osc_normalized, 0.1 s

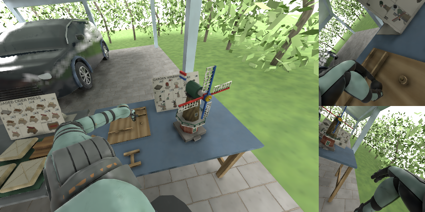R 330 -438 241, 21 35 -91, 87 35 34, 75, tips 13 -4 105, 18 83 105, 4 83 105. L 315 672 51, -1 0 -100, -67 -74 1, 13, tips 13 -20 104, 13 -54 105, 5 -37 55. Base. Head 48 36. Camera 110 65 667, 47 60 -65, 74 -67 -9

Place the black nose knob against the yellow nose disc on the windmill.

[0.000, 0.000, 0.000, 0.000, 0.000, 0.000, -0.87, 0.000, 0.000, 0.000, 0.000, 0.000, 0.000, 0.000, 0.000, 0.000, 0.004, -0.025, 0.009, 0.011, -0.008, -0.014, 1.00, 0.000, 0.000, 0.000, 0.000, 0.000, 0.000, 0.000, 0.000, 0.000, 0.000, 0.000, 0.000, 0.000, 0.000]
